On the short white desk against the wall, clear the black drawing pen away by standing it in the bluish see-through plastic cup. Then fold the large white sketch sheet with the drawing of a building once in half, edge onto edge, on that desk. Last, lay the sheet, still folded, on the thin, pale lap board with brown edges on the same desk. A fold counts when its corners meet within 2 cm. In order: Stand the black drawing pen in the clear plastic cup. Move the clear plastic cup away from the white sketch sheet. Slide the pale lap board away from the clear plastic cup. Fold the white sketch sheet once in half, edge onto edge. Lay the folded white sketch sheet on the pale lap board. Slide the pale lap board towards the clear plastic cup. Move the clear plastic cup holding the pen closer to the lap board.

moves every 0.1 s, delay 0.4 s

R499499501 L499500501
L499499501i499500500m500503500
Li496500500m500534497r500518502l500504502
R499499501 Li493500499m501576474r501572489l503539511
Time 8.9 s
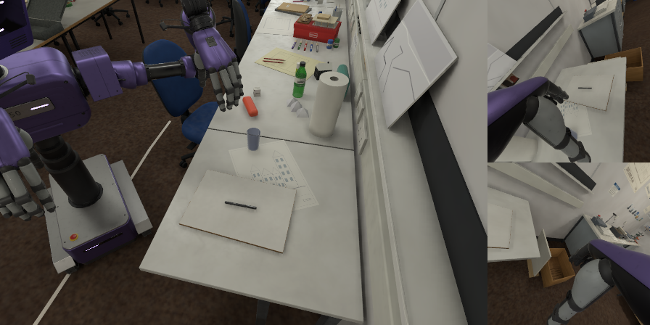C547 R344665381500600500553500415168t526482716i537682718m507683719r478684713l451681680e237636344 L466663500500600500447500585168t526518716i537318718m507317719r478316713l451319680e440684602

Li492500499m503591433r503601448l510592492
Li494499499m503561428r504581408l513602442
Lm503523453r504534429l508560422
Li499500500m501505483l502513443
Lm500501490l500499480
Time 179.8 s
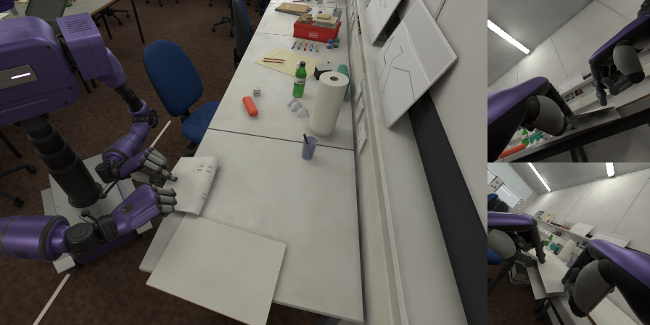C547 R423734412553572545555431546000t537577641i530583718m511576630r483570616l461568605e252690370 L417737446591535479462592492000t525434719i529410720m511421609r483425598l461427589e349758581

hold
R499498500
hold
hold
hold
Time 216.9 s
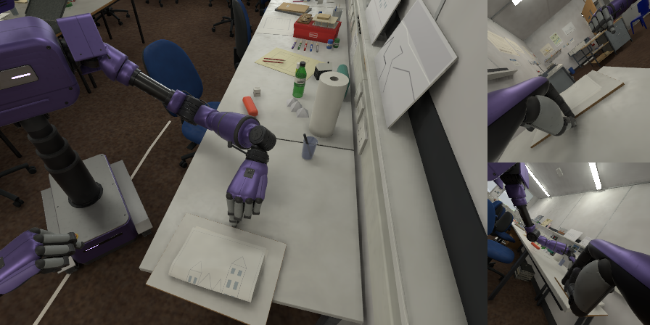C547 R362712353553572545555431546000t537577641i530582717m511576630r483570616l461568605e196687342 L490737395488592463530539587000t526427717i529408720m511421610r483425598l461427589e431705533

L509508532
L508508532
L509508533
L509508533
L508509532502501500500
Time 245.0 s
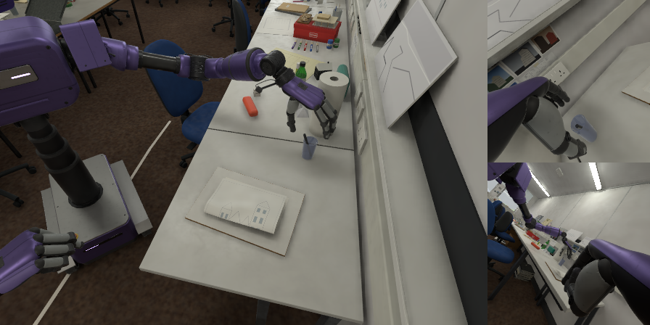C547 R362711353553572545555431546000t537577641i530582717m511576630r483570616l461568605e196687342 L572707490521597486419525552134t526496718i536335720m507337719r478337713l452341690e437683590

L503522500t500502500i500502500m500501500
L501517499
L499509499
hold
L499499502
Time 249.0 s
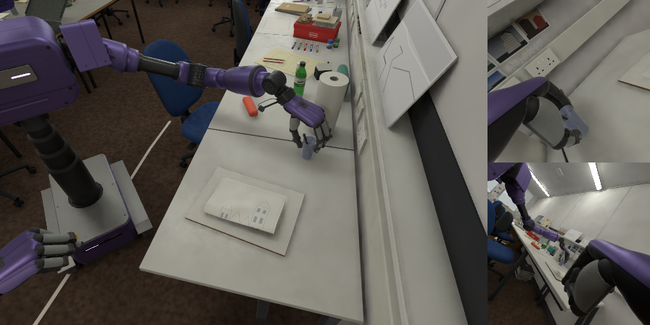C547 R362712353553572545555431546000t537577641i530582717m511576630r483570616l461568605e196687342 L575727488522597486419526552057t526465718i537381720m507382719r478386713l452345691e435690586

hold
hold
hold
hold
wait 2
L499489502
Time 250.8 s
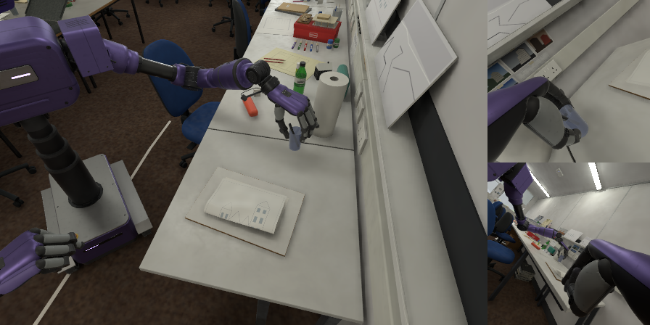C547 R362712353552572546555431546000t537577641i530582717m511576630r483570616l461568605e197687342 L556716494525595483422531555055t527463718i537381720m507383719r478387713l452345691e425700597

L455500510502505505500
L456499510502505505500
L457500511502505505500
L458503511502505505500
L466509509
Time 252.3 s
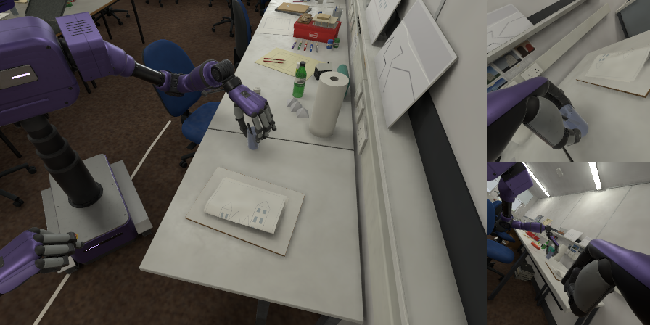C547 R362711353553572545555431546000t537577641i530582717m511576630r483570616l461568605e196687342 L509727505519597482429526566055t527463718i537381720m507383719r478387713l452345691e394722614

hold
hold
hold
L500498500
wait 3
L499501501t500496499i500503499m500501499l500499500
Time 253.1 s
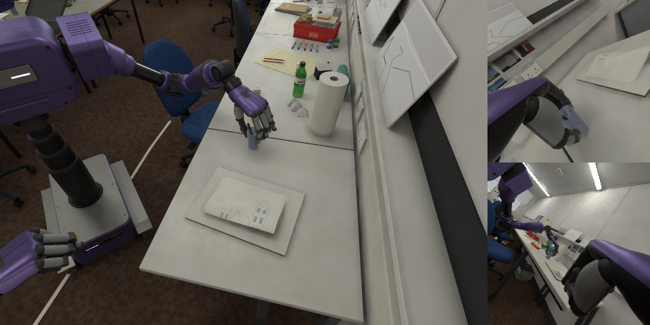C547 R362712353553572545555431546000t537577641i530582717m511576630r483570616l461568605e196687342 L509727505519597482429526566055t527463718i537381720m507383719r478387713l452345691e394722614

L498502500t500499500i500501500m500501500l500499500
Lt500501500i500498500m500498500r500498500l500499500
Lt500503500i500497500m500497500r500497500l500498499
Lt500504500i500496500m500496500r500495500l500496499
L499498501t500507500i500490500m500488500r500488500l500492497
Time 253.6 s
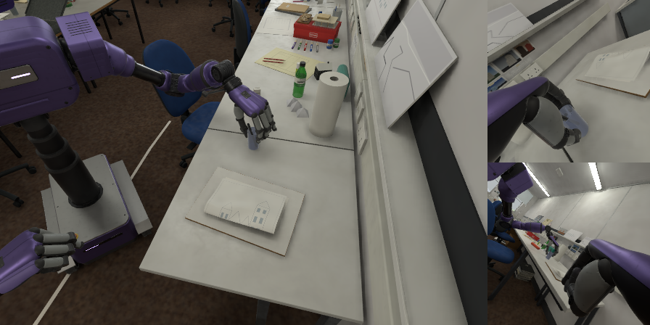C547 R362712353553572545555431546000t537577641i530582717m511576630r483570616l461568605e196687342 L509727505519597482429526566056t526464718i537381720m507383719r478387713l452344691e394722614

L499489501t500514500i500483500m500481500r500478500l500487495
L498477500t500520500i499478500m500479500r500480501l499483492
L498467500t500523500i499476500m500477500r500473500l499485492
L498463501i500483500m500481500r500478500
L497462503t500505500l499492496
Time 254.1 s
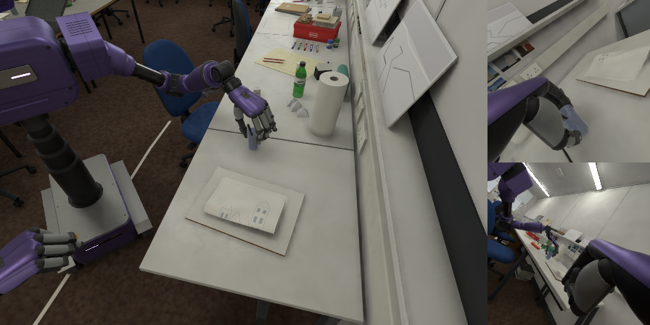C547 R362712353553572545555431546000t537577641i530582717m511576630r483570616l461568605e196687342 L509727505519597482429526566073t526470718i537371720m507373719r478376713l452337689e395722614

L496460505
L494459507l499496498
L493460507l500501501
L494467506l500503502
L496475503l500504502
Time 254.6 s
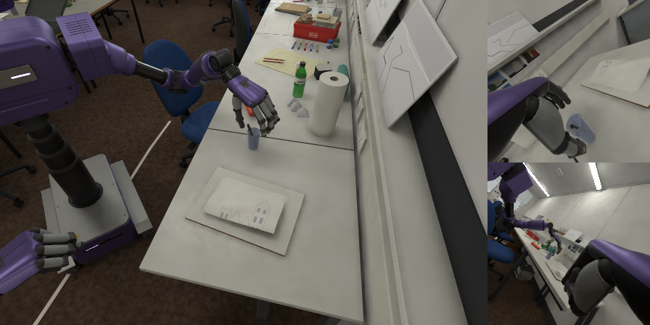C547 R362712353553572545555431546000t537577641i530582717m511576630r483570616l461568605e196687342 L508709505519596482429526565126t526495718i537343720m507342719r478342713l451322682e402715614

L498487502l500505502
L499495501l500504502
Ll500501501
Ll499500500
L498497501t500506500i500494500m500495500r500494500l500497499
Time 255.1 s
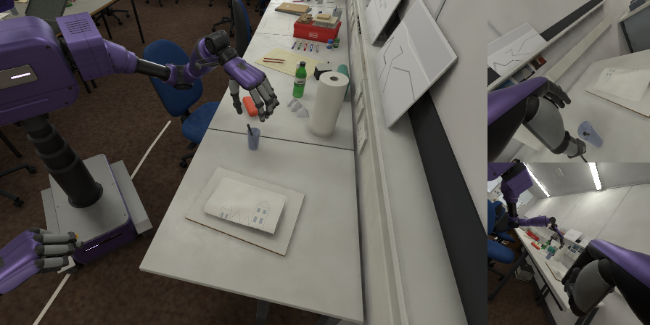C547 R362711353553572545555431546000t537577641i530582717m511576630r483570616l461568605e196687342 L506693508519596482429527565125t526494718i537343720m507342719r478342713l451325683e408709614

L493491502t500514500i500486500m500486500r500486500l499491496
L486483504t500516500i499487500m500484500r500484500l500490495
L475476507499500498500i500490499l500495497
L467474510497500497500l500501500
L460478512495500495500l500503501
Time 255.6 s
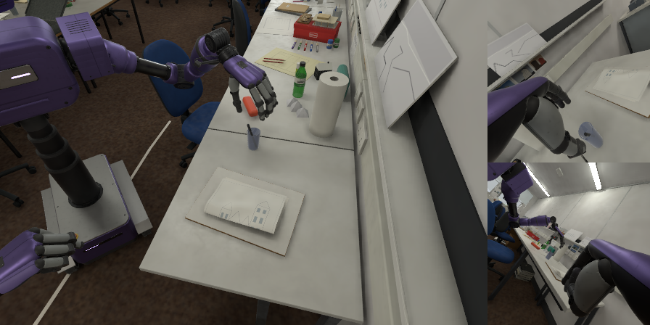C547 R362712353553572545555431546000t537577641i530582717m511576630r483570616l461568605e196687342 L505691508519597482429526566133t526498718i537338720m507339720r478337713l451328685e409708614

L455483512494501494500
L452487512493502494500
L453488512493502494500
L463491510495501496500
L474494507497501499500
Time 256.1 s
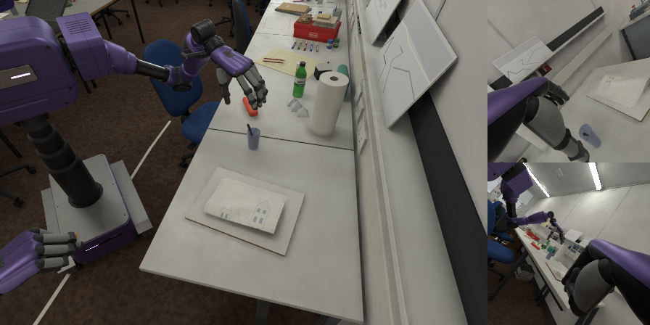C547 R362711353553572545555431546000t537577641i530582717m511576630r483570616l461568605e196687342 L492680511526594477431535563160t526511718i537325719m507325720r478324713l452329685e403714614

L487498503
L496500502501502503500
hold
hold
hold
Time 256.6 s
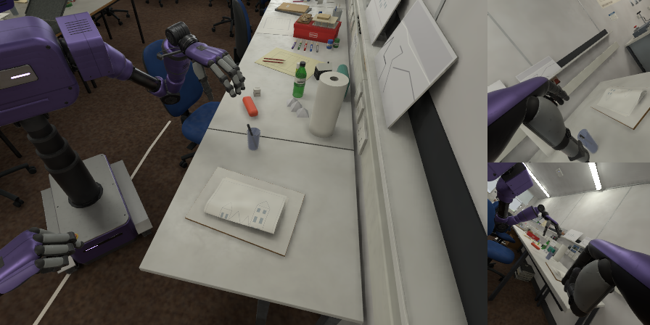C547 R362712353553572545555431546000t537577641i530582717m511576630r483570616l461568605e196687342 L471674516540585466437553557161t526512718i537325719m507325720r478324713l453331686e383732610

hold
hold
hold
hold
hold
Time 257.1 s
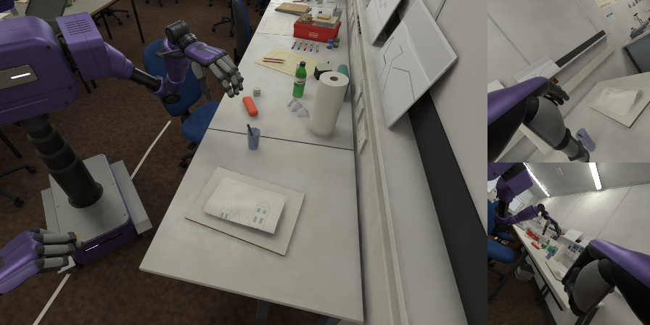C547 R362712353553572545555431546000t537577641i530582717m511576630r483570616l461568605e196687342 L470674516537586466437550559160t526512718i537325719m507325720r478324713l453331686e385730611

hold
hold
hold
hold
hold
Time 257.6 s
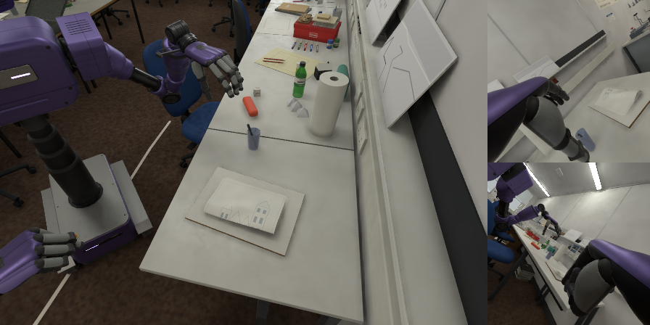C547 R362712353553572545555431546000t537577641i530582717m511576630r483570616l461568605e196687342 L470674516537587466437550559160t526512718i537325719m507325720r478324713l453331686e385730611

hold
hold
hold
hold
hold
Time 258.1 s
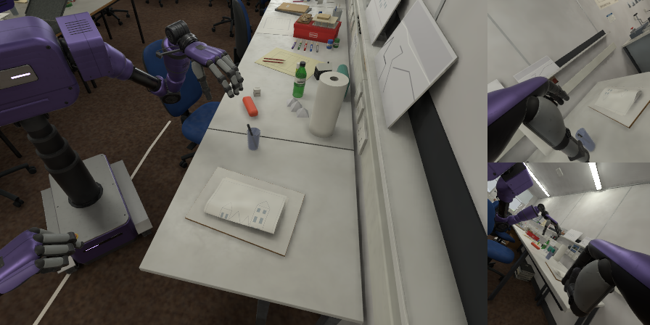C547 R362712353553572545555431546000t537577641i530582717m511576630r483570616l461568605e196687342 L470674516537587466437550559160t526512718i537325719m507325720r478324713l453331686e385730611

done
